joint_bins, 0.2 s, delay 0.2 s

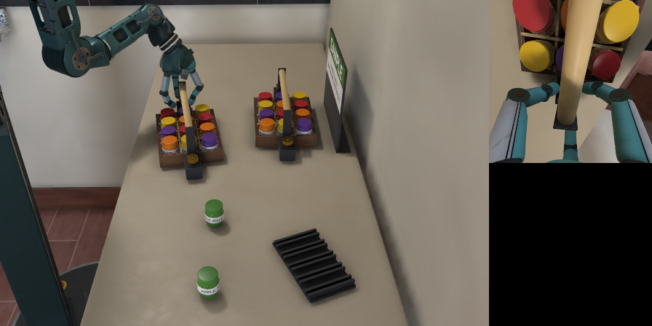R joints -31 -3 100 -37 -82 -112, 379 104 904, 0 0 -100, -80 60 0, 44, tips 0 -29 152, 25 14 152, -28 16 153. Torso joints 843. Base. Camera -4 -1166 1632, 34 74 -59, 91 -42 -1

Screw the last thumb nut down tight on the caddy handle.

127 138 117 124 106 156 70 128 128 128 128 128 128 129 127 128 128 128 128 128
